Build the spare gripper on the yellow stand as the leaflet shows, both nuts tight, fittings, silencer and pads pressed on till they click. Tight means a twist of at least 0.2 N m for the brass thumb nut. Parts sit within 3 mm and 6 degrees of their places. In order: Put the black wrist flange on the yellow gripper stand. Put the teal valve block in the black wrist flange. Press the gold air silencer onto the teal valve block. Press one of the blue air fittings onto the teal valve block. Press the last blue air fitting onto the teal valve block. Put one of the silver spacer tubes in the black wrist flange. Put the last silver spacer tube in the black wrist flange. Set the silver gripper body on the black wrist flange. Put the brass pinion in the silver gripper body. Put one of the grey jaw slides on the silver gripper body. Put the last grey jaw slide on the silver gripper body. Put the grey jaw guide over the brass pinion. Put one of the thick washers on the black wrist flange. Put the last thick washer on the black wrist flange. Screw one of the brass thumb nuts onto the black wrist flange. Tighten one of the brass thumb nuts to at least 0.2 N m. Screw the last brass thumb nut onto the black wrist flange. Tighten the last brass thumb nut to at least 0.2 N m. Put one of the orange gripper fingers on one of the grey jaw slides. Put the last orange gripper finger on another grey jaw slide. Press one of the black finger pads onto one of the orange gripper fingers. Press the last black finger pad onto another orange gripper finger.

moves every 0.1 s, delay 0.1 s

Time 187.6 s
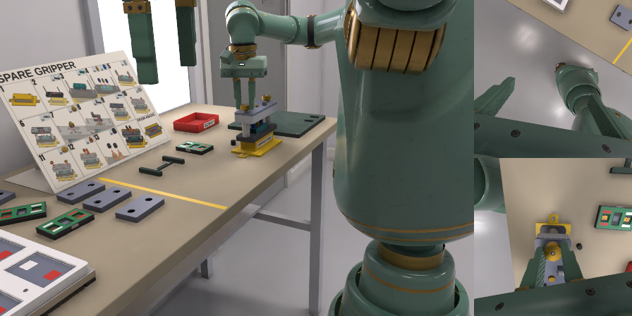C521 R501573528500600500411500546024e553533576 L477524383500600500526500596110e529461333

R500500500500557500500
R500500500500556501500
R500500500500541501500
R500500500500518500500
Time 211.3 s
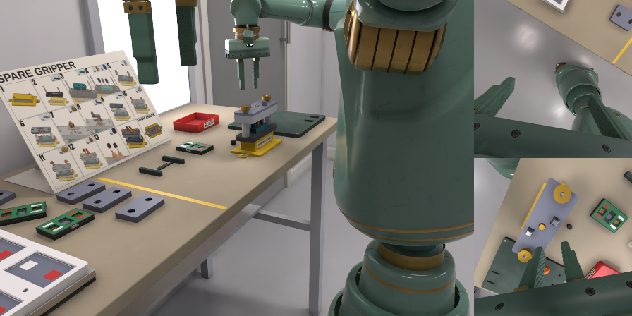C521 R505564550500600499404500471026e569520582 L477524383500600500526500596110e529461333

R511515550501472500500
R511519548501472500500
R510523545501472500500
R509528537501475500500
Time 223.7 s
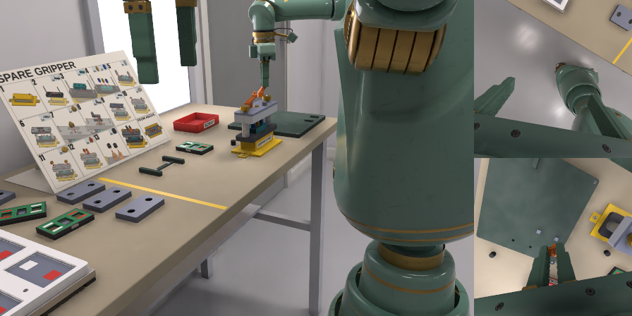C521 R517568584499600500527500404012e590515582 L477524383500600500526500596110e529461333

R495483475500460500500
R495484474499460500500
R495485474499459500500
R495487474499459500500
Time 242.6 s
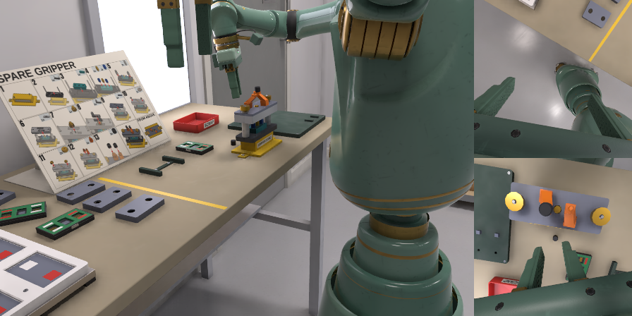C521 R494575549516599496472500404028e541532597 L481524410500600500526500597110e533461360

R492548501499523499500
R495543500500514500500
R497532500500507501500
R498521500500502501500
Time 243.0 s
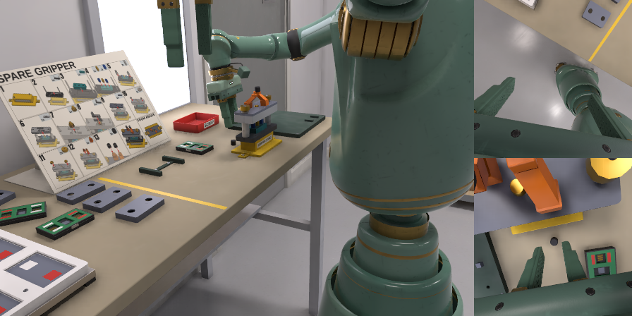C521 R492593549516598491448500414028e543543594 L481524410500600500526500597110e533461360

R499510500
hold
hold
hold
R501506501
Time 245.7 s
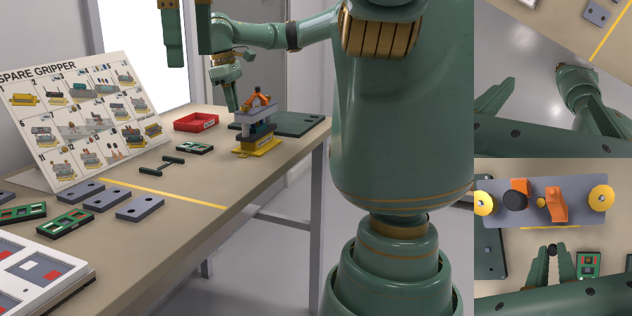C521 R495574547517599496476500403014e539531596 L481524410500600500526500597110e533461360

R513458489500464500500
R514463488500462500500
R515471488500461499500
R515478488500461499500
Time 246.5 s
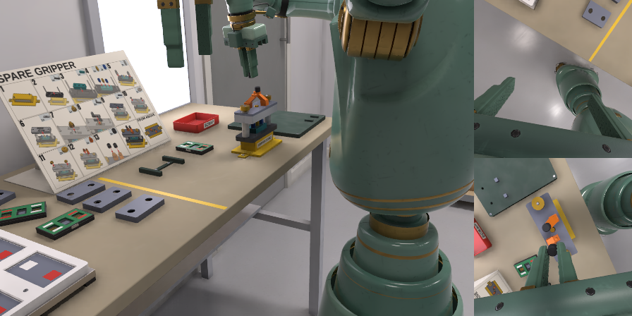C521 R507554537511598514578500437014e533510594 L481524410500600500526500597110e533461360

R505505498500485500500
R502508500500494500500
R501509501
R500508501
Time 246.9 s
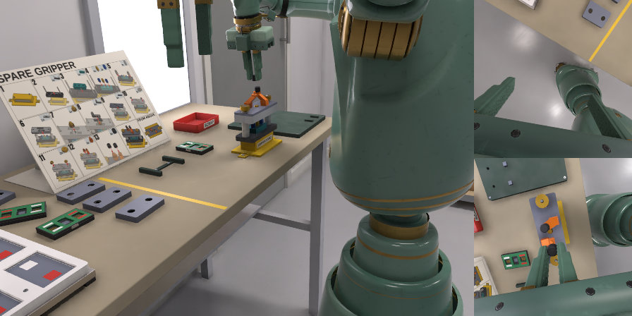C521 R508557537509598515586500449014e533511594 L481524410500600500526500597110e533461360

R499505500500500500500
hold
hold
R501499500
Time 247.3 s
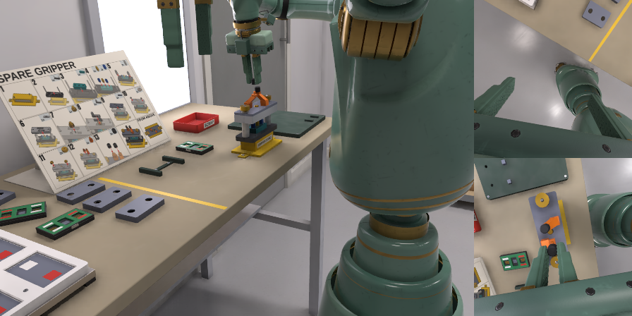C521 R508558537509598515586500449014e533511594 L481524410500600500526500597110e533461360

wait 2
R500500500
R500502501
R500504501
R500504500
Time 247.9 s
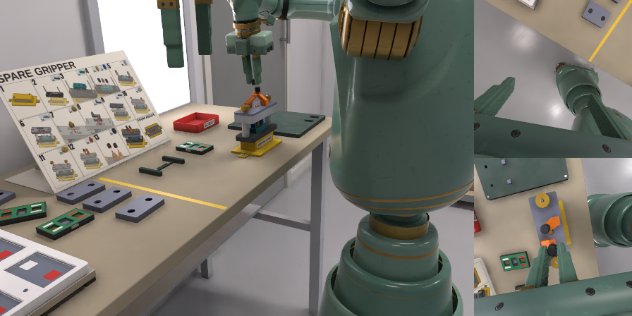C521 R507559537509598515586500449014e533512594 L481524410500600500526500597110e533461360

R501504500
R501505501
R501505501
R500504500
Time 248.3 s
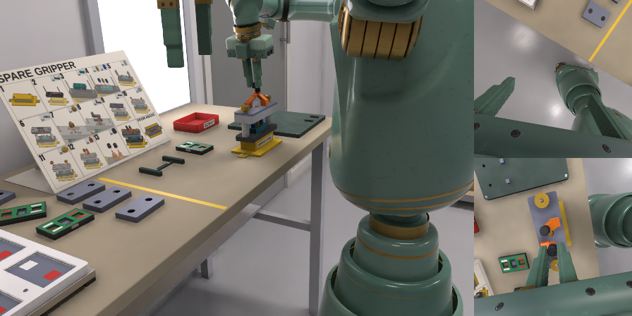C521 R508561538509598515586500449014e534513595 L481524410500600500526500597110e533461360

R500503499
R500502499
R500503500
R500504500
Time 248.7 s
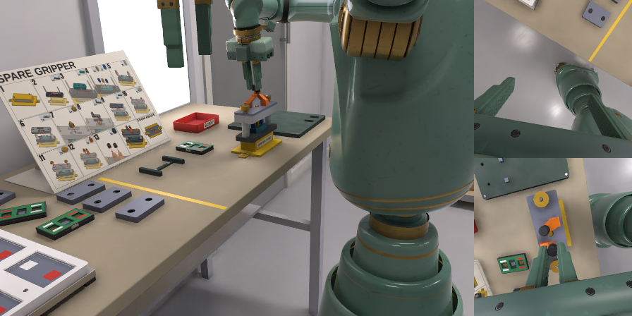C521 R507563537509598515586500449014e534514594 L481524410500600500526500597110e533461360

R500503500
R500502500
R500503500
R499504501
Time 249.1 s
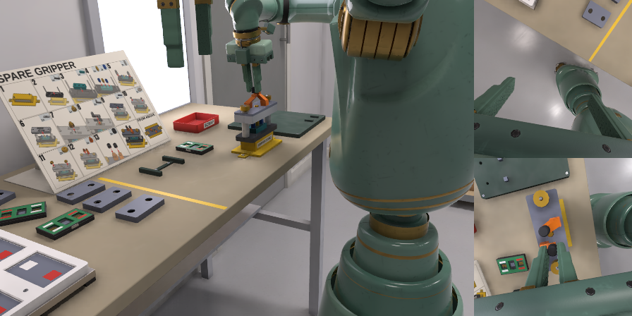C521 R507564537509598515586500449014e534515594 L481524410500600500526500597110e533461360

R499504502
hold
R500502501
hold
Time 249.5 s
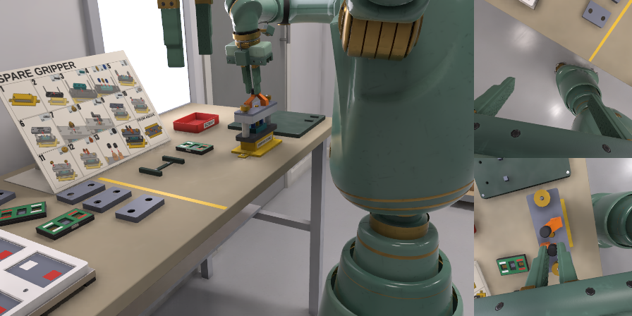C521 R507565538509598515586500449014e534515595 L481524410500600500526500597110e533461360

R500500500
hold
hold
R501500500
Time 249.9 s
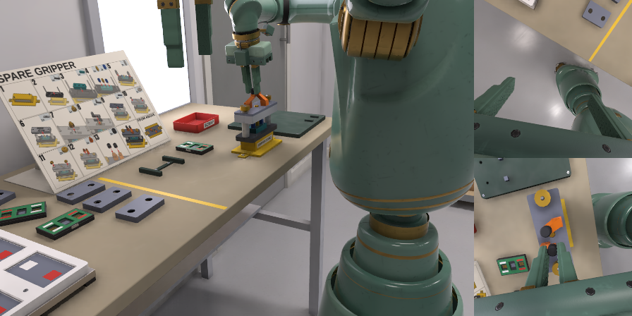C521 R507565538509598515586500449014e534515595 L481524410500600500526500597110e533461360

hold
hold
R501500500500500500523
hold
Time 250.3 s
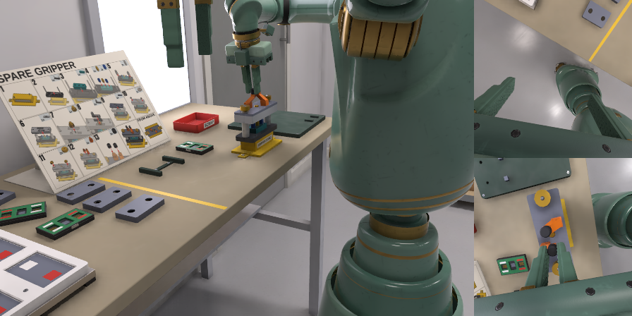C521 R507565538509598515586500449026e534515595 L481524410500600500526500597110e533461360

hold
hold
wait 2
R500500502496500502500
R499499504492500505500
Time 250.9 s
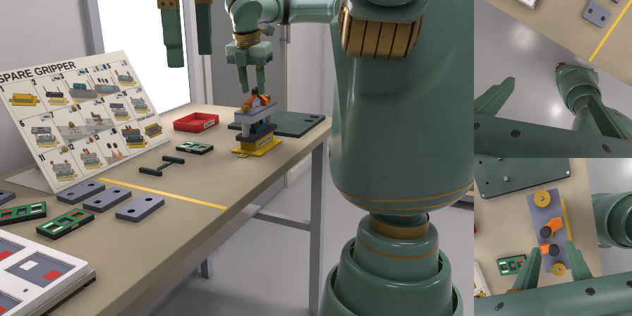C521 R507565538508599514586500449037e534515595 L481524410500600500526500597110e533461360

R499499505490500506500
R499498504491500506500
R497498503495500504500
R495499502
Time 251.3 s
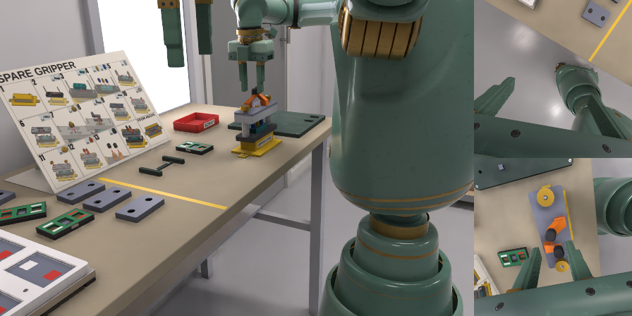C521 R506564540500600501586500449037e544519601 L481524410500600500526500597110e533461360

R495500502
R497500501
R500499500
R502499499
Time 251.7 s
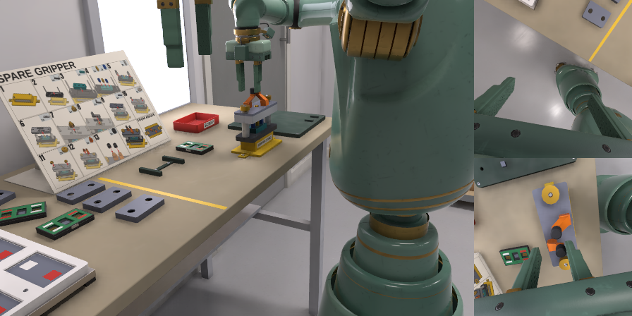C521 R504565540500600500586500449037e543519601 L481524410500600500526500597110e533461360

R503500498
R504501499
R508500502
R513500505
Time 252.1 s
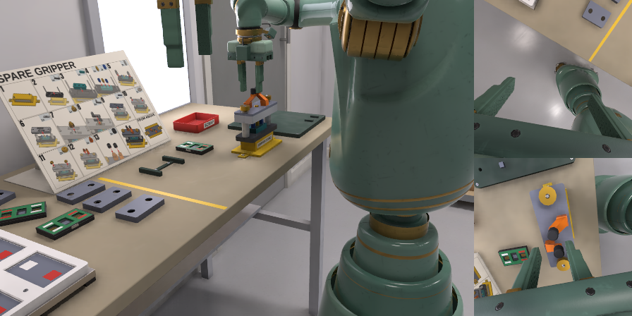C521 R506565540500600501586500449037e543519601 L481524410500600500526500597110e533461360

R515500506
R513500506
R509500503
R506500499
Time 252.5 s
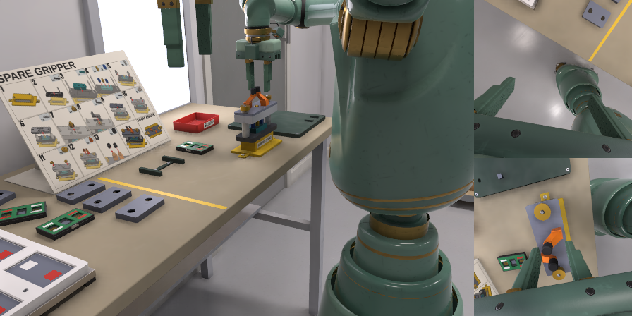C521 R512565543500600500586500449037e550519604 L481524410500600500526500597110e533461360

R504500498
R503500498
hold
R500500501
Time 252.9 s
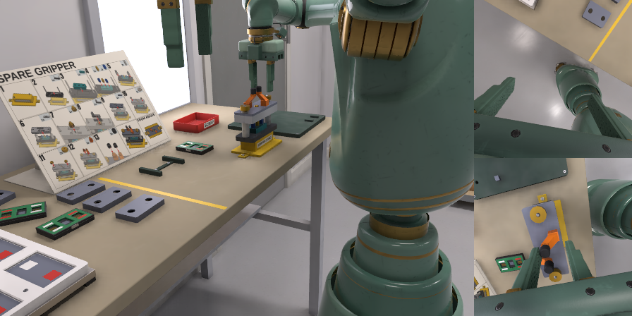C521 R513565542500600501586500449037e550519604 L481524410500600500526500597110e533461360

R498500502
R498499501
R499499501
hold
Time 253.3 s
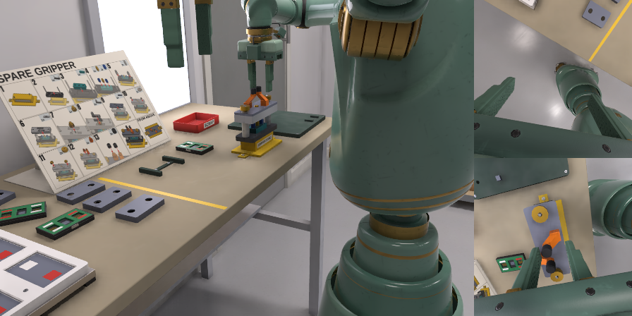C521 R512565543500600501586500449037e550519604 L481524410500600500526500597110e533461360

R500499500
hold
hold
R499496500
R498491500
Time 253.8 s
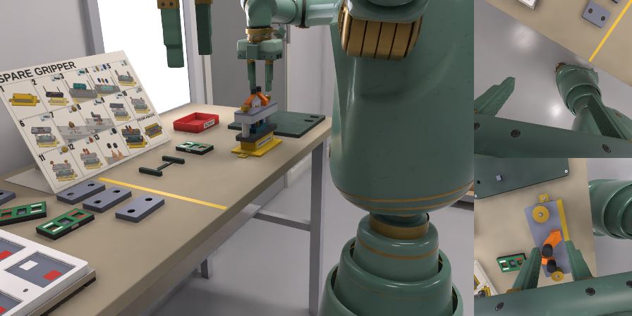C521 R512564543500600501586500449037e549519604 L481524410500600500526500597110e533461360

R498485500
R500479498500500500540
R502473494500500500540
R503470490500500500538
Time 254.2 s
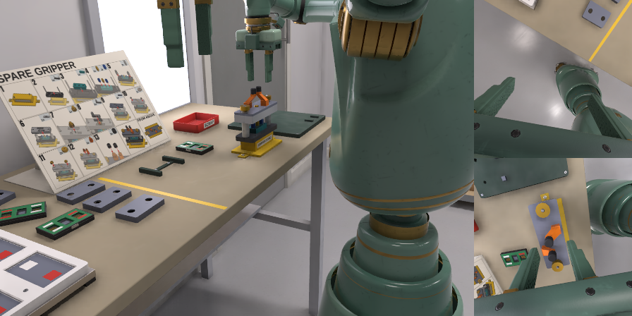C521 R512555542500600500586500449073e547514603 L481524410500600500526500597110e533461360

R503471488
R503475489
R503480492
R502486496
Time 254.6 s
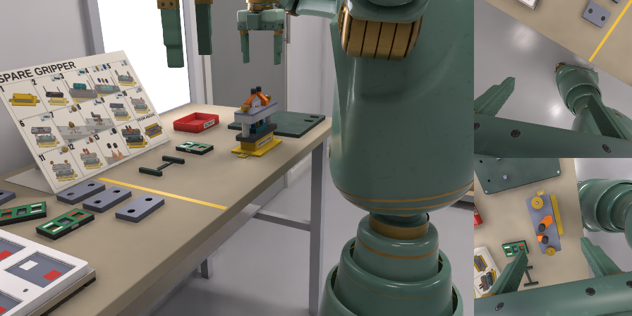C521 R513544537500600501586500449080e543508600 L481524410500600500526500597110e533461360

R501493498
hold
R501500500
hold
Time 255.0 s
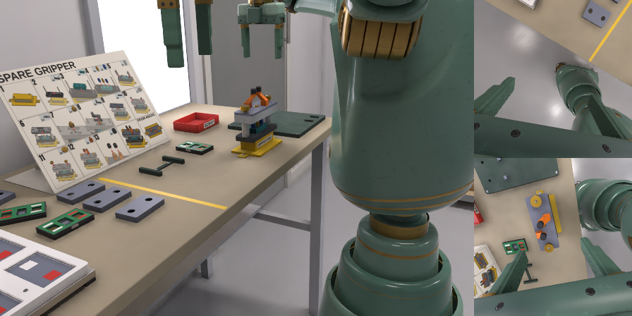C521 R513542537500600500586500449080e542507600 L481524410500600500526500597110e533461360

hold
hold
hold
hold
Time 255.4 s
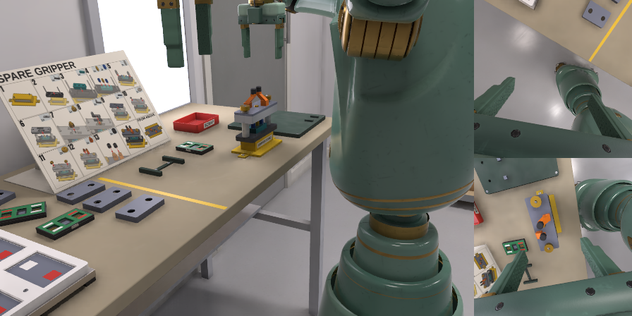C521 R513542537500600500586500449080e542507600 L481524410500600500526500597110e533461360

hold
hold
hold
hold
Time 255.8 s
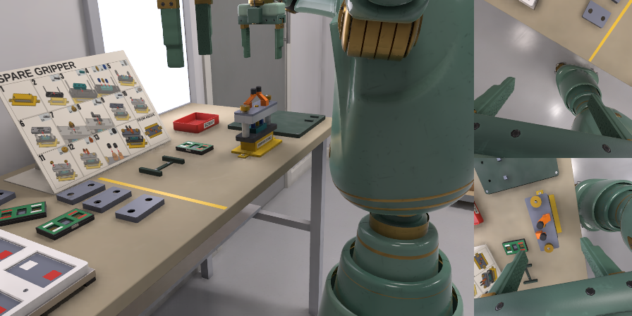C521 R513542537500600500586500449080e542507600 L481524410500600500526500597110e533461360

done
